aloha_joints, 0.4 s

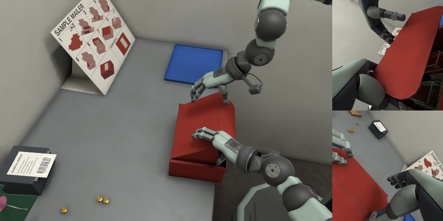R joints 99 18 76 111 76 33 -1, 487 -38 946, 1 1 -100, 100 5 1, 81, tips 13 -10 103, 17 88 104, 3 90 106, -11 90 102. L joints 36 55 98 122 -25 32 -139, 470 90 889, 53 -22 -82, -66 49 -56, 81, tips 13 11 103, 18 -78 107, 3 -90 106, -11 -91 102. Torso joints 772. Base. Camera 508 538 1504, 13 -67 -73, -98 -21 2
[0.621, 0.954, 1.714, 2.132, -0.433, 0.554, -2.423, 1.00, 0.013, 0.011, 0.103, 0.018, -0.078, 0.107, 0.003, -0.090, 0.106, -0.011, -0.091, 0.102, 1.727, 0.311, 1.335, 1.930, 1.323, 0.582, -0.016, 1.00, 0.013, -0.010, 0.103, 0.017, 0.088, 0.104, 0.003, 0.090, 0.106, -0.011, 0.090, 0.102, 0.772, 0.000, 0.000, 0.000]

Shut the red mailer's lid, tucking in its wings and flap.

[0.618, 0.949, 1.712, 2.121, -0.438, 0.549, -2.427, 0.99, 0.014, 0.009, 0.104, 0.018, -0.088, 0.104, 0.003, -0.090, 0.106, -0.011, -0.091, 0.102, 1.774, 0.211, 1.227, 1.827, 1.242, 0.413, 0.019, 1.00, 0.013, -0.010, 0.103, 0.018, 0.090, 0.104, 0.003, 0.090, 0.106, -0.010, 0.089, 0.102, 0.776, 0.000, 0.000, 0.000]
